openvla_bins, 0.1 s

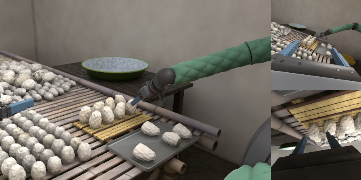R 16 53 1271, -55 49 68, -68 21 -70, 67. L -317 23 691, 43 -21 88, 90 16 -40, 110. Camera 561, 4 -95 -32

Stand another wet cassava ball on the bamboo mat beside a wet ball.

134 131 120 116 132 114 154 128 128 129 128 128 128 255
